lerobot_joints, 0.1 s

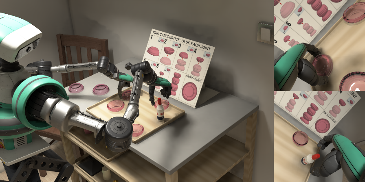R joints 57 63 -40 110 55 -77 36, 551 -291 961, 0 0 -100, 100 0 0, 64, tips 15 7 124, 24 86 125, 6 86 125, -10 41 66, -21 40 60. L joints 70 19 -68 86 36 -73 47, 588 -23 865, 0 1 -100, -96 26 0, 67, tips 14 -7 125, 23 -90 125, 7 -89 125, -10 -43 56, -22 -41 51. Torso joints 231. Base. Camera -416 -1325 1821, 55 67 -50, 74 -67 -9
{"right_j1.pos": 56.8, "right_j2.pos": 62.9, "right_j3.pos": -39.6, "right_j4.pos": 109.9, "right_j5.pos": 55.3, "right_j6.pos": -77.3, "right_j7.pos": 36.4, "right_grip.pos": 67, "right_thumb_x.pos": 15.1, "right_thumb_y.pos": 6.9, "right_thumb_z.pos": 124.3, "right_index_x.pos": 23.5, "right_index_y.pos": 86.2, "right_index_z.pos": 125.2, "right_middle_x.pos": 6.0, "right_middle_y.pos": 85.6, "right_middle_z.pos": 125.2, "right_ring_x.pos": -9.8, "right_ring_y.pos": 40.8, "right_ring_z.pos": 66.2, "right_little_x.pos": -21.1, "right_little_y.pos": 39.5, "right_little_z.pos": 59.6, "left_j1.pos": 69.6, "left_j2.pos": 18.5, "left_j3.pos": -67.8, "left_j4.pos": 86.4, "left_j5.pos": 35.6, "left_j6.pos": -73.5, "left_j7.pos": 46.5, "left_grip.pos": 70, "left_thumb_x.pos": 14.1, "left_thumb_y.pos": -7.0, "left_thumb_z.pos": 124.6, "left_index_x.pos": 23.4, "left_index_y.pos": -89.7, "left_index_z.pos": 125.4, "left_middle_x.pos": 6.6, "left_middle_y.pos": -89.0, "left_middle_z.pos": 125.2, "left_ring_x.pos": -9.9, "left_ring_y.pos": -43.1, "left_ring_z.pos": 56.2, "left_little_x.pos": -21.7, "left_little_y.pos": -41.4, "left_little_z.pos": 51.0, "t1.pos": 230.8, "forward.pos": 0.0, "left.pos": 0.0, "turn_left.pos": 0.0}

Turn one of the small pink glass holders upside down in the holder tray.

{"right_j1.pos": 56.1, "right_j2.pos": 63.0, "right_j3.pos": -39.8, "right_j4.pos": 109.9, "right_j5.pos": 54.7, "right_j6.pos": -76.5, "right_j7.pos": 36.6, "right_grip.pos": 49, "right_thumb_x.pos": 15.1, "right_thumb_y.pos": 14.0, "right_thumb_z.pos": 124.4, "right_index_x.pos": 23.6, "right_index_y.pos": 80.2, "right_index_z.pos": 125.4, "right_middle_x.pos": 6.0, "right_middle_y.pos": 79.1, "right_middle_z.pos": 125.2, "right_ring_x.pos": -9.8, "right_ring_y.pos": 40.8, "right_ring_z.pos": 66.2, "right_little_x.pos": -20.9, "right_little_y.pos": 39.6, "right_little_z.pos": 59.7, "left_j1.pos": 69.2, "left_j2.pos": 18.5, "left_j3.pos": -67.9, "left_j4.pos": 86.2, "left_j5.pos": 35.2, "left_j6.pos": -73.0, "left_j7.pos": 46.6, "left_grip.pos": 55, "left_thumb_x.pos": 14.3, "left_thumb_y.pos": -24.0, "left_thumb_z.pos": 123.6, "left_index_x.pos": 22.7, "left_index_y.pos": -80.9, "left_index_z.pos": 125.5, "left_middle_x.pos": 6.6, "left_middle_y.pos": -79.9, "left_middle_z.pos": 124.2, "left_ring_x.pos": -10.0, "left_ring_y.pos": -42.9, "left_ring_z.pos": 55.9, "left_little_x.pos": -21.1, "left_little_y.pos": -40.5, "left_little_z.pos": 51.7, "t1.pos": 230.7, "forward.pos": 0.1, "left.pos": 0.0, "turn_left.pos": 0.0}
